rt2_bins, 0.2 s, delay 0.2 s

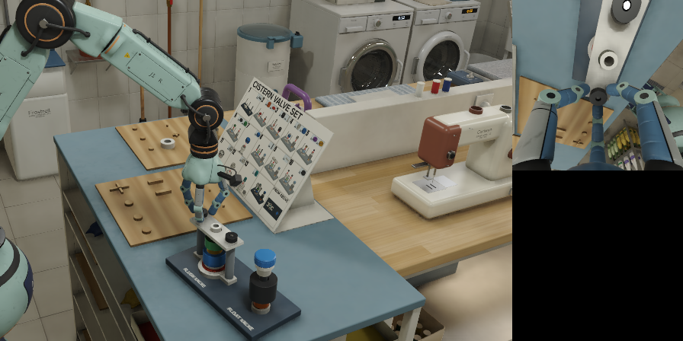R 465 -116 149, 0 0 -100, -100 -1 0, 30, tips 0 -22 147, 20 12 146, -21 12 146. Base. Camera 73 -1218 902, 37 79 -48, 92 -39 6

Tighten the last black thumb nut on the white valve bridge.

0 128 128 130 128 128 145 198 128 128 128 128 128 128 128 128 128 128 128 128
